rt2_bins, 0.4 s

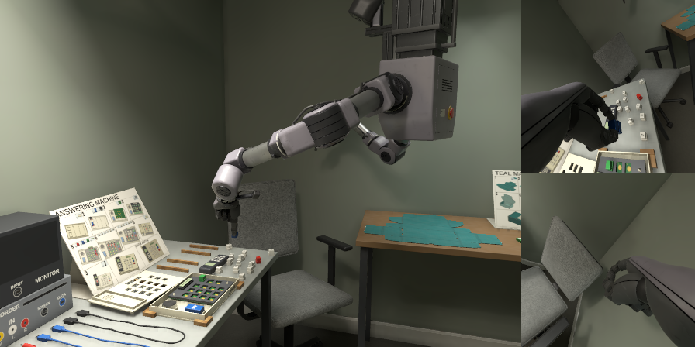R 592 -425 369, 0 0 -100, 100 0 0, 0, tips 33 78 94, 26 110 121, 5 40 64, -11 37 59, -27 36 54. L 393 508 188, 8 -13 -99, -72 67 -15, 6, tips 15 -32 124, 22 -61 126, 5 -44 66, -12 -41 59, -27 -39 53. Base. Camera -448 1396 543, 63 -77 -14, -77 -63 -1

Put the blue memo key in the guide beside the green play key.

0 128 128 128 128 128 128 255 128 128 128 128 128 128 128 128 128 128 128 128 128 128 128 128 128 128 128 128 128 255 128 128 128 128 128 128 128 128 128 128 128 128 128 128 128 113 207 102
